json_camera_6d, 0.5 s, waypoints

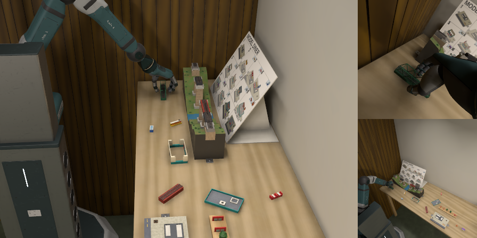R -66 -131 1775, -4 73 69, 99 -8 14, 40, tips 15 19 125, 21 74 125, 4 74 125. Base. Camera 867, 1 -84 -54
{"arm": {"position": [-0.066, -0.131, 1.775], "rotation": [-0.158, -0.683, 0.713, 0.987, -0.079, 0.143], "gripper": 0.040, "thumb": [0.015, 0.019, 0.125], "index": [0.021, 0.074, 0.125], "middle": [0.004, 0.074, 0.125]}, "base": [0.000, 0.000, 0.000]}

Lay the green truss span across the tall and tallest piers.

{"arm": {"position": [-0.067, -0.125, 1.781], "rotation": [-0.158, -0.683, 0.713, 0.987, -0.080, 0.143], "gripper": 0.040, "thumb": [0.015, 0.019, 0.125], "index": [0.021, 0.074, 0.125], "middle": [0.004, 0.074, 0.125]}, "base": [0.000, 0.000, -0.001]}
